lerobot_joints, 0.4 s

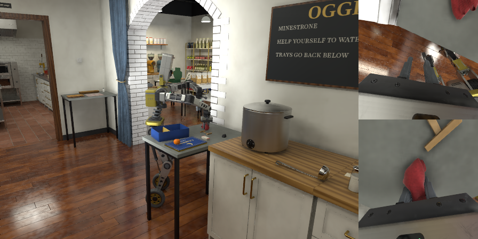R joints 90 23 -115 80 -79 61 -52, 485 -88 14, -4 12 -99, -96 -28 0, 27. L joints 101 41 -101 112 96 -84 34, 399 139 149, 0 0 -100, -59 -81 0, 30. Torso joints 444. Base. Camera 469 -2540 743, -10 96 -25, 99 10 0
{"right_j1.pos": 89.9, "right_j2.pos": 22.9, "right_j3.pos": -114.7, "right_j4.pos": 80.4, "right_j5.pos": -79.3, "right_j6.pos": 61.0, "right_j7.pos": -52.4, "right_grip.pos": 24, "left_j1.pos": 100.8, "left_j2.pos": 40.7, "left_j3.pos": -100.8, "left_j4.pos": 112.2, "left_j5.pos": 96.4, "left_j6.pos": -83.7, "left_j7.pos": 34.0, "left_grip.pos": 27, "t1.pos": 443.7, "forward.pos": 0.0, "left.pos": 0.0, "turn_left.pos": 0.0}

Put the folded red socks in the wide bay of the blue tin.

{"right_j1.pos": 94.3, "right_j2.pos": 24.4, "right_j3.pos": -113.4, "right_j4.pos": 83.3, "right_j5.pos": -76.9, "right_j6.pos": 64.5, "right_j7.pos": -51.7, "right_grip.pos": 25, "left_j1.pos": 100.2, "left_j2.pos": 40.7, "left_j3.pos": -101.2, "left_j4.pos": 112.2, "left_j5.pos": 95.6, "left_j6.pos": -83.1, "left_j7.pos": 34.1, "left_grip.pos": 27, "t1.pos": 449.6, "forward.pos": 0.0, "left.pos": 0.0, "turn_left.pos": 0.0}
